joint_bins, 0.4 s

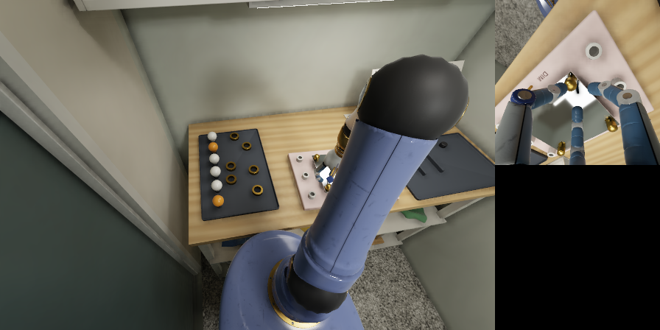R joints 25 18 -9 123 4 40 -55, 369 -203 84, 0 0 -100, 95 31 0, 37, tips 0 -25 146, 22 13 147, -25 14 147. Torso joints 531. Base. Camera 13 140 706, 59 -9 -80, -15 -99 0

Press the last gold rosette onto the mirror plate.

127 135 129 126 129 123 130 64 128 128 128 128 128 128 128 128 128 128 128 128 128
